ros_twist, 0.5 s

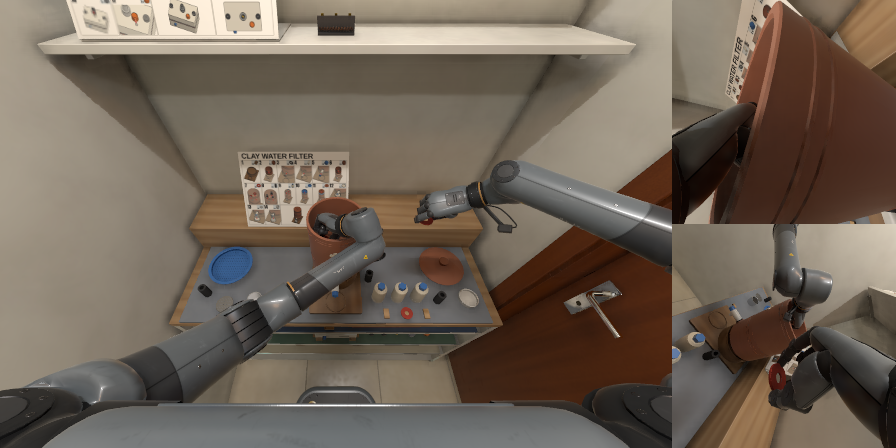R 565 -263 385, 43 13 -89, -9 99 9, 23, tips 16 17 124, 26 69 125, 6 44 68, -13 41 61. L 565 45 279, -11 44 -89, -90 -42 -9, 22, tips 16 -18 124, 26 -69 125, 6 -44 64, -14 -42 56. Base. Head 0 50. Camera 127 0 876, 64 0 -77, 0 -100 0

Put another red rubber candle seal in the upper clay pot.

right_twist: {linear: {x: 0.000, y: 0.000, z: 0.000}, angular: {x: 0.00, y: 0.00, z: 0.00}}
right_gripper: {position: 0.008}
right_thumb: {thumb_x: 0.000, thumb_y: 0.000, thumb_z: 0.000}
right_index: {index_x: -0.001, index_y: 0.002, index_z: 0.000}
right_middle: {middle_x: 0.000, middle_y: 0.000, middle_z: 0.002}
right_ring: {ring_x: 0.000, ring_y: 0.000, ring_z: 0.000}
left_twist: {linear: {x: 0.000, y: 0.000, z: 0.000}, angular: {x: 0.00, y: 0.00, z: 0.00}}
left_gripper: {position: 0.028}
left_thumb: {thumb_x: -0.003, thumb_y: 0.022, thumb_z: 0.001}
left_index: {index_x: 0.001, index_y: -0.021, index_z: 0.003}
left_middle: {middle_x: 0.000, middle_y: 0.000, middle_z: 0.000}
left_ring: {ring_x: 0.000, ring_y: 0.000, ring_z: 0.000}
cmd_vel: {linear: {x: 0.000, y: 0.000}, angular: {z: 0.000}}
head: {pan: 0.00, tilt: 0.00}
